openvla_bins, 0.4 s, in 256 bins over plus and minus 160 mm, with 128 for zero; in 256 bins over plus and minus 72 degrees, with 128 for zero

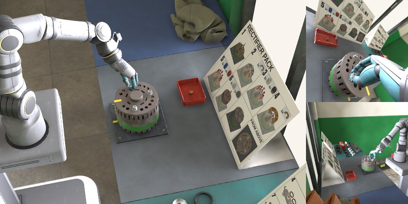R -83 -58 1554, 1 64 77, 78 48 -41, 4, tips 15 31 104, 20 49 105, 4 47 104. Base. Camera 1279, -2 -65 -76

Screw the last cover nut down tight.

128 127 127 128 158 163 0 128 128 128 128 128 128 128 128 128 128 128 128
